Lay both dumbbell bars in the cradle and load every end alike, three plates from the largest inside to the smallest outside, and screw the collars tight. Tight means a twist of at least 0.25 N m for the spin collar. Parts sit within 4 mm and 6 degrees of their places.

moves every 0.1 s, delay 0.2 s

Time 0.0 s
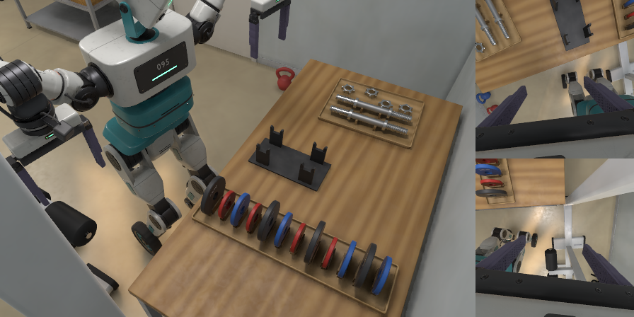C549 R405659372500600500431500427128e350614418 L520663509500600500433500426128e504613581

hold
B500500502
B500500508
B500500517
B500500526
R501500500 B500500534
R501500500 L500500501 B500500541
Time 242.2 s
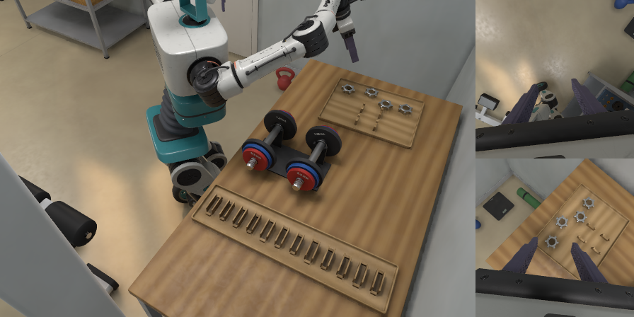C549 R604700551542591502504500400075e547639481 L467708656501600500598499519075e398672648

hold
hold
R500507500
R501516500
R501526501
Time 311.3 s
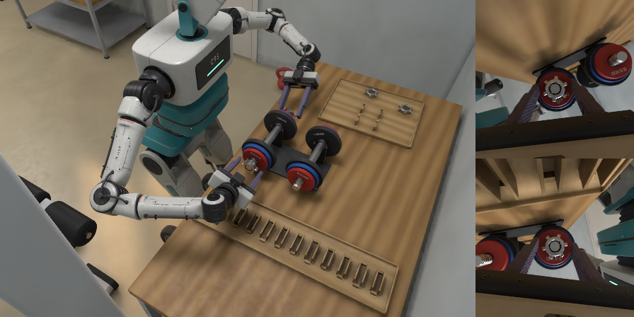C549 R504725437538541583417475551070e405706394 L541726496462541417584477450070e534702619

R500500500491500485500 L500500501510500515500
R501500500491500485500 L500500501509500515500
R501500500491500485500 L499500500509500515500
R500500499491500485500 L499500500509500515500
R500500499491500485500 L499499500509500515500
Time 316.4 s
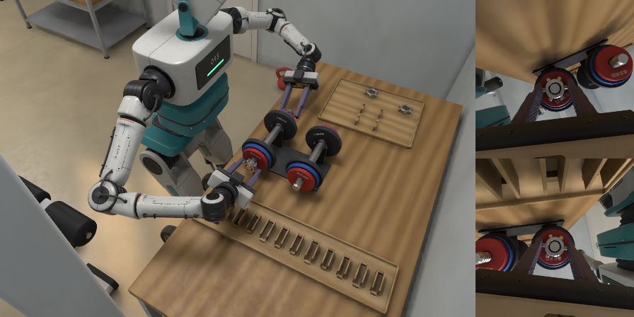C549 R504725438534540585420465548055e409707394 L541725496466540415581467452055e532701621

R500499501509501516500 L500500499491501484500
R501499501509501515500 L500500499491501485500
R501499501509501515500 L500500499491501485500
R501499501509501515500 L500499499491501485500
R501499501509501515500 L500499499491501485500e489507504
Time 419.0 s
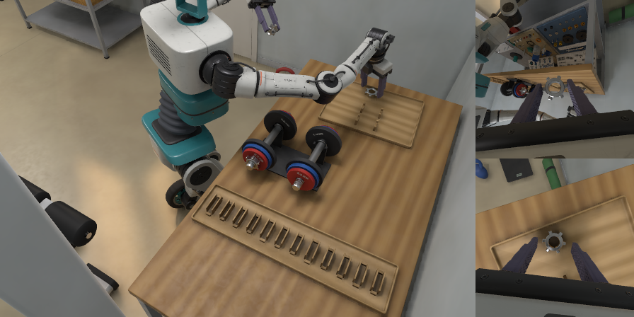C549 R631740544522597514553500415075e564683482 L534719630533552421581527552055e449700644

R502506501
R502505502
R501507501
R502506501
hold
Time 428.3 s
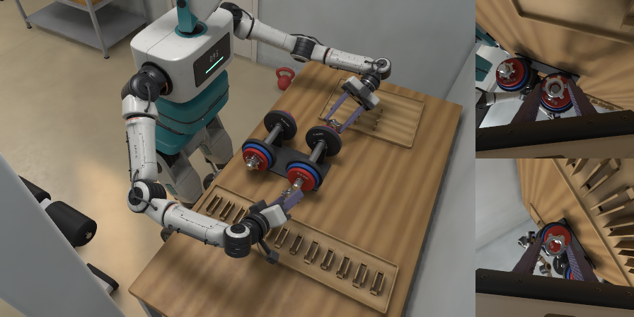C549 R533717402559533573433571521055e431706393 L578725482434546441574551457055e558699560

R501510506510504497500
R502507506506502498500
R502506508
R503504508
R503504509
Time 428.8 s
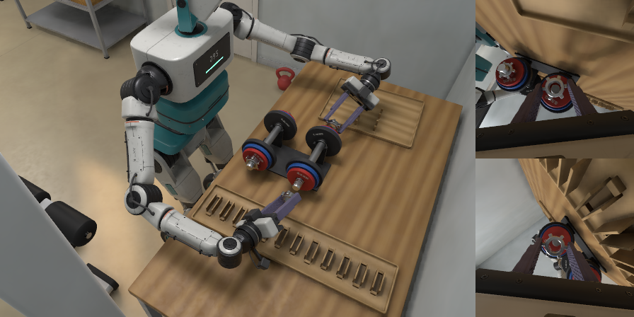C549 R534723406565518574439570537055e428714398 L578725482434546441574551457055e558699560

R504504509
R505503508
R503501505
Re497498499
hold
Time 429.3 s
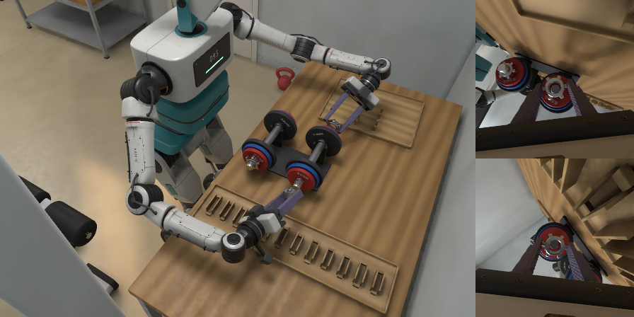C549 R536725410565519574439570536055e428715399 L578725482434546441574551457055e558699560

hold
R501499500 L500500500
R501499501 L500500499
R502499502 L499500497
R502499503 L498500497
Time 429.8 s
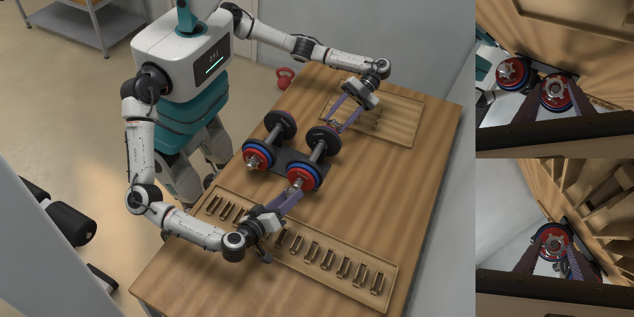C549 R536725411565519574439570536055e428715399 L578725482434546441574551457055e558699560

R502499504 L498500497
R502499504 L498500497
R502499504 L498500496
R502500504 L498500497
R501500503 L498499497
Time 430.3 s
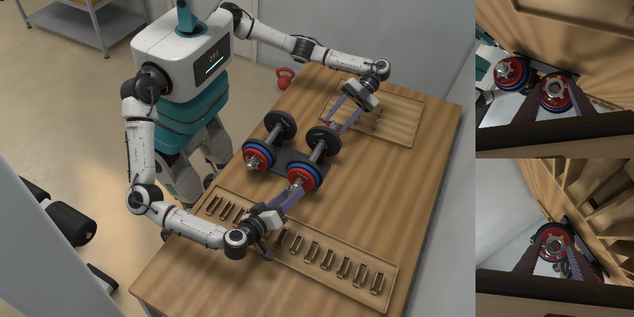C549 R537725412565519574439570536055e428715399 L577725480434546441574551457055e558700559

R501499503 L498499497
R502499503 L498499497
R502500503 L498499498
R501500502500501499500 L498499498
R500500501 L498499497
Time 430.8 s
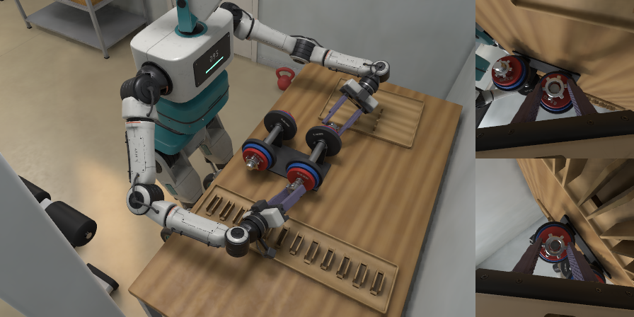C549 R538725414565519574439570536055e429716399 L576725478434546441574551456055e558700559

R500500501
R501500502 L499500498500499500500
R501500502 L499500497
hold
L500500500500500500500
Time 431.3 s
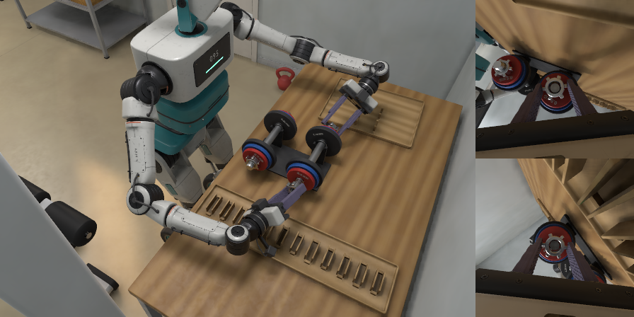C549 R539725415565518574439571536055e428716400 L576725478434546441574551456055e558700559

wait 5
R500500500 L499500499
L499500498
R501500501 L498500497
L498499497
R501500502
hold
hold
hold
hold
R501500502502500503500 L498499497498500497500
R501500502504500506500 L499499497496500493500
R501500502507501510500 L499499497493500490500
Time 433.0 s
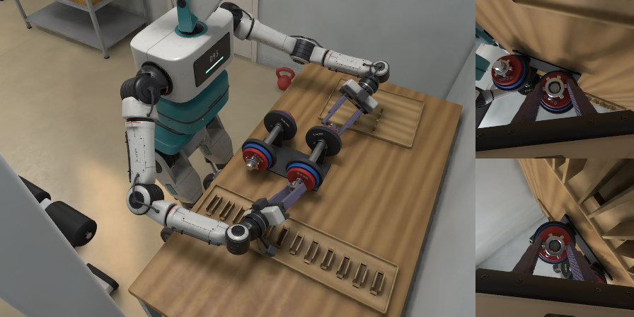C549 R539725415565518574439570537055e429716400 L576725478434546441574550456055e558701560

R501500502509500513500 L499499497491500487500
R501500502509500514500 L499499497491500486500
R501500502509501515500 L499499497491500486500
R500500502509501515500 L499499497490500486500
R500500502509500515500 L499499497490500485500
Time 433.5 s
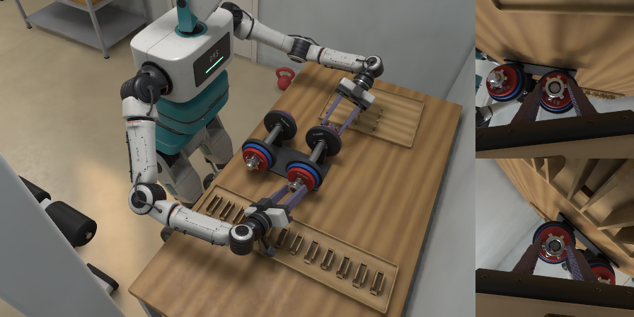C549 R539725416561523576425549545055e432713398 L576725478445552435583526451055e555705569

R500500502509500515500 L499499497490500485500
R500500502509500514500 L499499497490500486500
R500500502509500514500 L499499497490500486500
R500500502510501515500 L499499497490500486500
R500500502510501515500 L499499497490500486500
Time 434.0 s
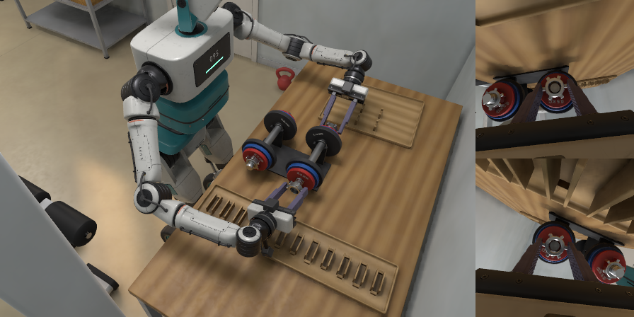C549 R539725416554526580416519550055e437709396 L576725477460553426586493449055e551710579

R500500502509500515500 L499499498491500486500
R500500502509500515500 L499499497491500486500
R500500502509501515500 L499499497490500486500
R500500502509501514500 L499498497490500485500
R500500502509500514500 L499498497490500486500
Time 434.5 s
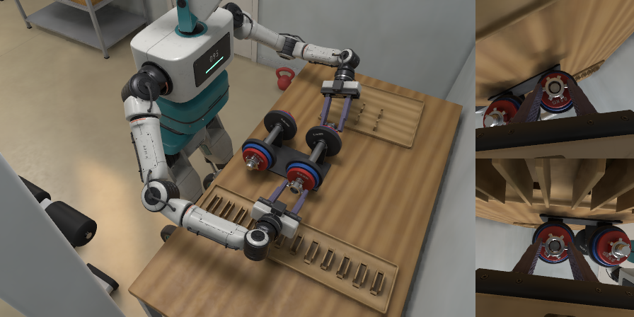C549 R539725416546526585415486551055e443707396 L576725477474549417580462453055e546715588

R500500502509500515500 L499498497490500486500
R499499502509500514500 L499498497491500486500
R499499502508500512500 L499499497492500489500
R500499502506500508500 L498499498494500492500e490510501
R500499502503500504500 L498499498497500496500
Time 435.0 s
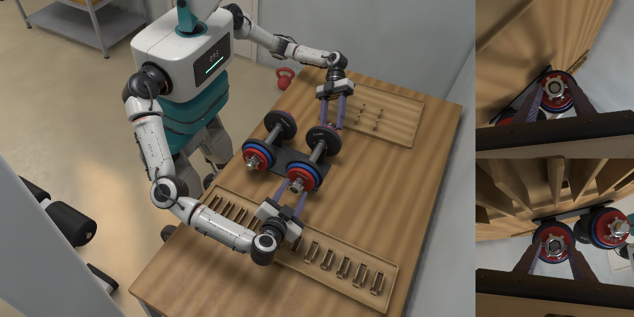C549 R539724416540523589423456546055e450704397 L576725477486540410566435461055e539719593

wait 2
R499499501 L499499498
R498499500 L499499499
R498499499 L500499500
R498499498 L501499502
R497499497 L501499502499500500500
R497500497 L501499503
hold
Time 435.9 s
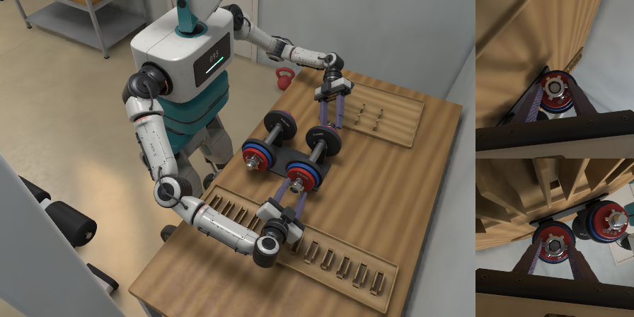C549 R539724416539523589426450545055e450704397 L576725477488538408562431463055e538721593

L501499503499500500500
hold
hold
hold
R500499500 L500499500
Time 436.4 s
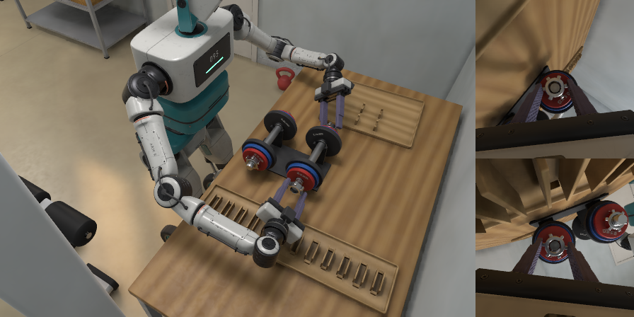C549 R539724416539522589426450545055e450704397 L576725477488537408562430464055e537721593

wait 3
R499500500500500500515 L500500500500500500515
hold
hold
R500500500
hold
hold
R500500500499500499500 L499500500501500501500
R500500499498500496500 L499500501502500504500
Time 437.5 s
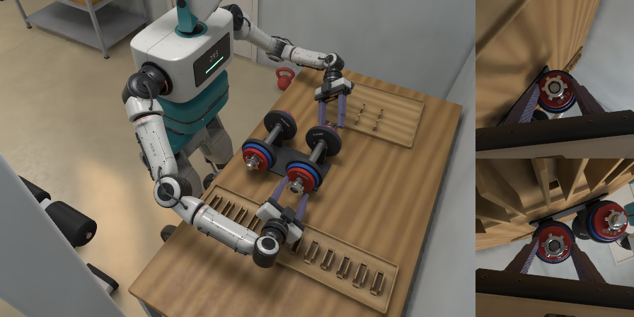C549 R539724416539522589426450545070e451704397 L576725477488537408562430464070e538721593

R499500499496500493500 L500500501504500507500
R499500500493500489500 L501500500507500511500
R500500500492500486500 L500500500509500514500
R501500499492500485500 L500500500509500514500
R500501499492500486500 L500501500508500514500
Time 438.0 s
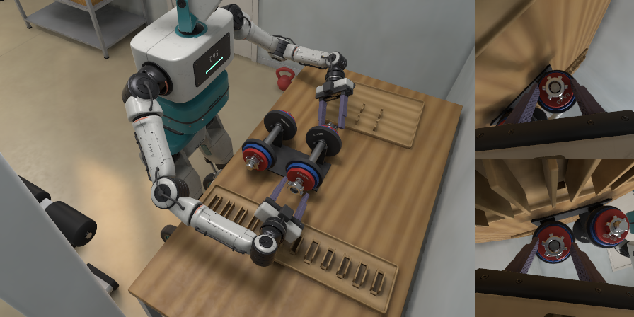C549 R538724416542524587420465548070e446706397 L576725477482543411571443458070e542717590

R500500500491500486500 L500501500508500514500
R500500501491500485500 L499500500509500514500
R500500500492500485500 L499500500509500515500
R501500500492500486500 L500500500509500515500
R501500500492500486500 L500500500509500514500
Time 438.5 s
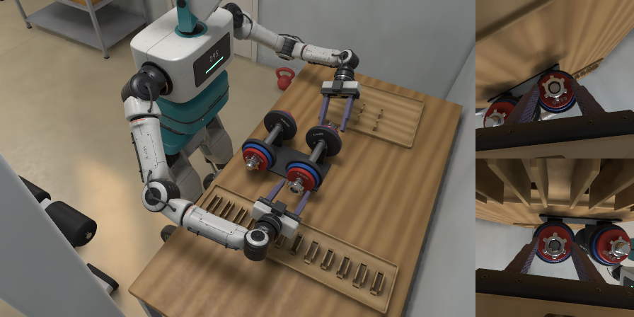C549 R538725416549526583414497552070e440709397 L576725477469551419583472451070e549712583

R500500500492500486500 L499500501509500514500
R499500499491500486500 L499500500508500514500
R500500499491500486500 L499500500508500514500
R501501500492500485500e491504501 L499500500509500514500
R500500500493500486500e492504501 L500500500508500513500
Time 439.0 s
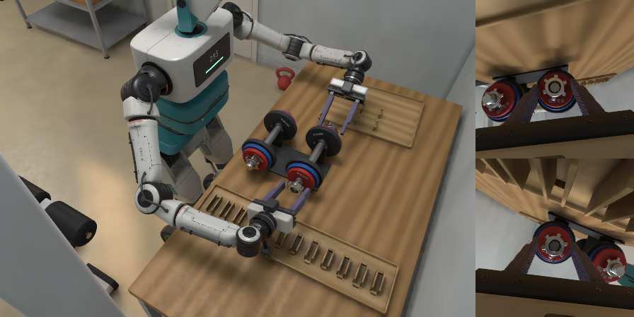C549 R538725416556525579418529549070e434712398 L576725477454552428586505449070e554708574

R500500500494500490500 L500500500506500510500
R500499500496500494500 L500500500505500506500
R500499500
R500500500500500499500 L500500500
R500500500500500500460 L500500500500500500460
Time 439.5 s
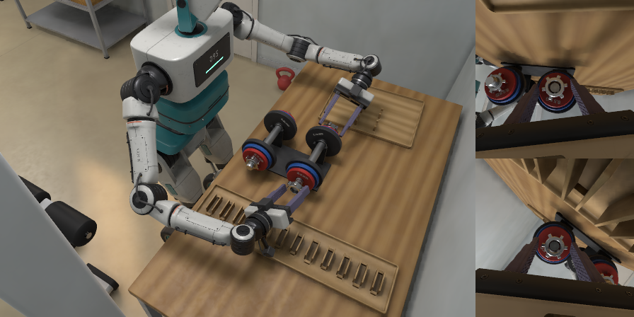C549 R539725416561523576426550545070e431714398 L576725477444551435583527451070e556704568

R500500500500500500460 L500500500500500500460
R500500500500500500460 L500500500500500500460
L500500500500500500460
R500500500500500500460 L500500500500500500490
R500500500500500500490 L500500500500500500490
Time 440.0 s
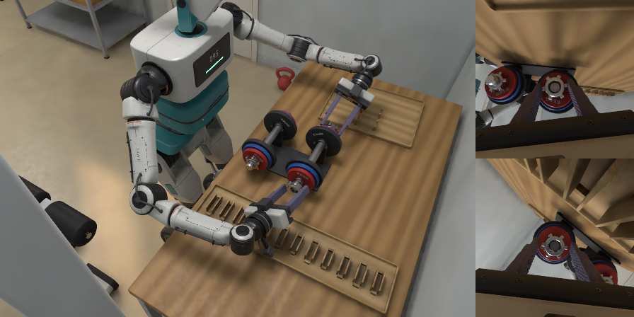C549 R539725416561522576426550545055e431714398 L576725477444551435583527451056e556704568

R500500500500500500490 L500500500499500500490
R500500500502500503490 L500500500498500498500
R501500500504500506500 L500500500496500494500
R501500500506500509500 L500500500494500490500
R501500501507500512500 L500500500492500488500
R501500501508500514500 L500500500492500487500
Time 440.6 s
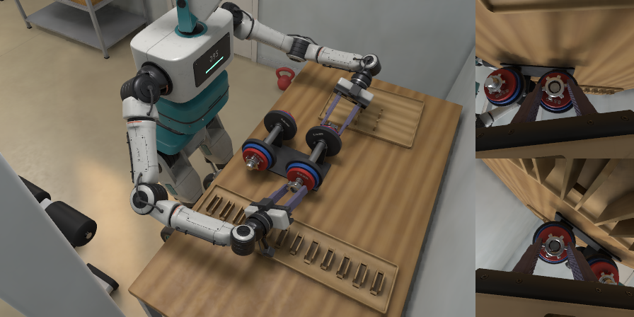C549 R539725416559523577423543547055e433713398 L576725477448552433584519450055e555706571

R500500501509500515500 L501500500491500486500
R500500501509500515500 L501500500491500486500
R500500501509500515500 L501500500491500486500
R500500501509500514500 L501500500491500486500
R500500501509500514500 L501500500491500486500
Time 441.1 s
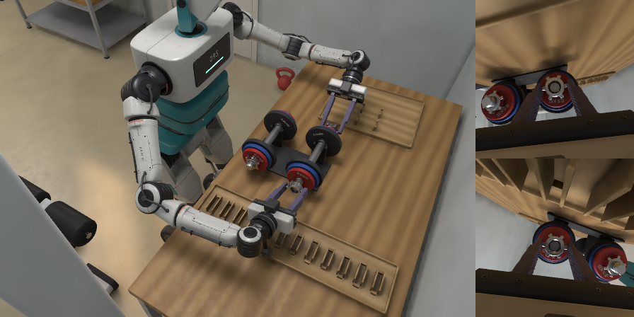C549 R539725416553526581415513551055e438710397 L576725477462553424585488449055e551711581

R500500501509500514500 L501500500491500486500
R500500501509500514500 L501500500491500486500
R499500501509500514500 L501500500491500486500e487511511
R499500501509500515500 L501500500491500486500e486512510
R499500501509500515500 L501499500491500486500
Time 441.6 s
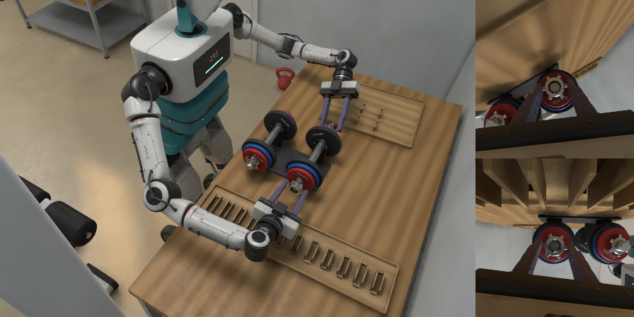C549 R539725416546525585416481551055e444707397 L576725477476548415577456454055e544716589

R500500501508500514500 L501499500492500487500
R499500501507500511500 L501499500493500489500
R499500501505500509500 L500499500494500491500
R499500501503499505500
L500500500499500499500
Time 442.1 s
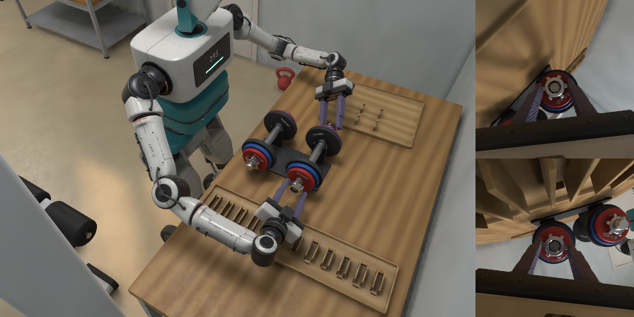C549 R539725416540523589425453546055e450705397 L576725477487539409563433462055e538720593

hold
hold
R499500501500499500515 L500500500499500500515
hold
hold
hold
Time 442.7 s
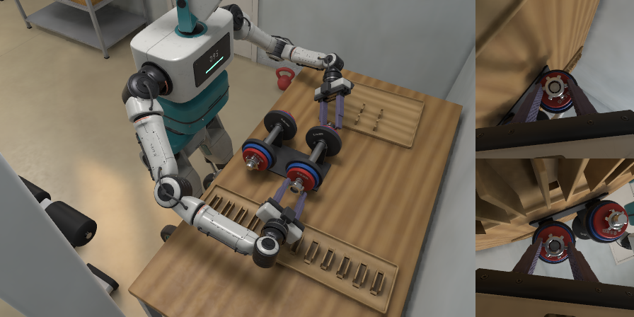C549 R539724416539522589426450545057e451705398 L576725477488537408561430464064e538720594

hold
hold
R501500500499500499500 L500499500501500501500
R501500499497500496500 L500500500503500504500
R500500499496500492500 L500500500505500508500
R500500499494500489500 L499501500507500512500
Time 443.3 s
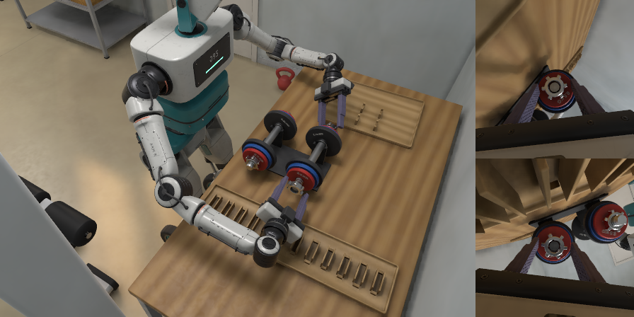C549 R539724416539523589424453545070e451705397 L576724477487539409563432463070e539720593

R500500499492501487500 L499501500508500514500
R500500499491501485500 L500501501508500514500
R500500500491500485500 L500501501509500514500
R501500500492500486500e489502498 L499501500509500514500
R501500499492500486500 L499500500509500514500
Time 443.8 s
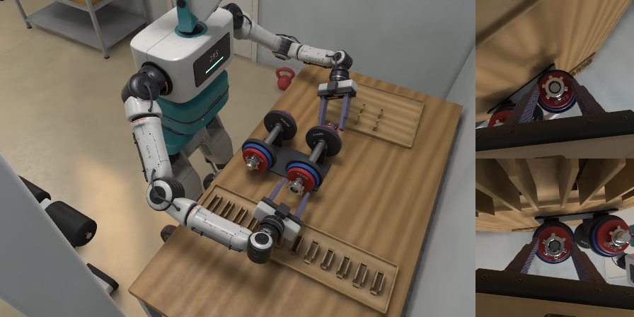C549 R538725416546526585416481551070e444707397 L576725477476547415578457454070e545715588

R500500499492500485500 L500500500509500514500
R500500500492500485500 L500500500508500514500
R500501500491500486500 L499500500508500514500
R500500500491500486500 L499500500509500514500
R501499500492500486500 L500499500509500514500
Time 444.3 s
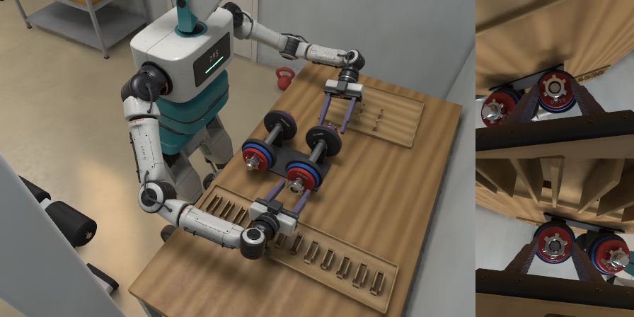C549 R539725416553526581415513551070e438710397 L575725477462552424585488449070e551710580

R501500500492500486500 L500500500509500514500
R500500500492500485500 L500500500509500515500
R500500500492500486500 L499500500508500513500
R500500499494500490500 L499500500506500510500
R500500500496499494500 L500500500504500507500
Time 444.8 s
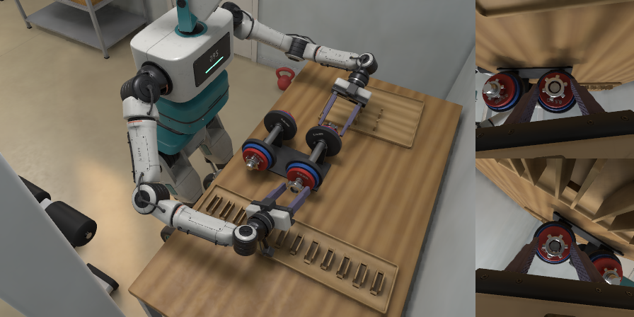C549 R539725416560523577423544547070e433714398 L575725477447552433584520450070e555705570

R500500500498499497500
R500500500500500499500 L500500500
hold
R500500500500500500460 L500500500500500500460
R500500500500500500460 L500500500500500500460
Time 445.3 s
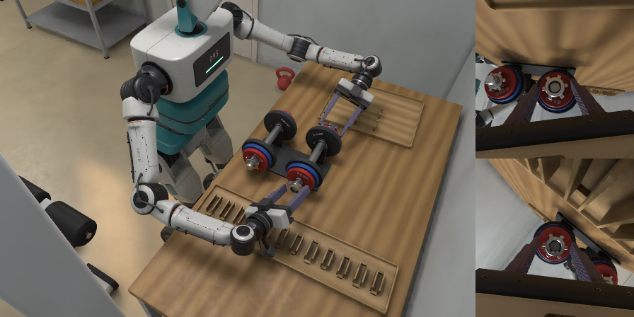C549 R539725416561522576426550545070e432714399 L575725477444551435583527451070e556704568

R500500500500500500460 L500500500500500500460
hold
R501500500500500500490 L500500500500500500460
R500500500500500500490 L500500500500500500490
R500500500501500501490 L500500500499500499490
R500500500503500504500 L500500500498500496490
R500500500505500508500 L500500500496500492500
